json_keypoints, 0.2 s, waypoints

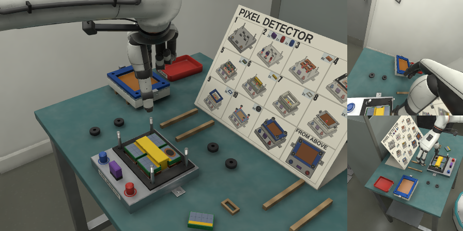R 582 5 164, 2 0 -100, 67 74 1, 116, tips 21 -1 178, 34 137 179, 9 136 178, -14 57 92, -30 56 82. Base. Camera 68 -517 611, 61 52 -59, 64 -77 -2
{"arm": {"points": [580.2, 5.4, 283.8, 536.4, -45.3, 163.2, 627.7, 55.5, 164.4], "thumb": [21.3, -0.9, 178.1], "index": [33.8, 136.6, 178.6], "middle": [9.1, 136.1, 178.1], "ring": [-13.8, 57.1, 91.6], "little": [-29.8, 55.9, 82.2]}, "base": [0.0, 0.0, 0.000]}

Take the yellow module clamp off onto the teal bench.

{"arm": {"points": [563.1, -15.6, 283.2, 521.3, -76.4, 163.7, 604.1, 43.4, 162.6], "thumb": [21.2, -7.2, 177.0], "index": [33.7, 140.1, 178.4], "middle": [9.1, 140.2, 178.1], "ring": [-13.8, 57.1, 94.4], "little": [-29.4, 55.4, 84.3]}, "base": [0.1, 0.0, 0.000]}
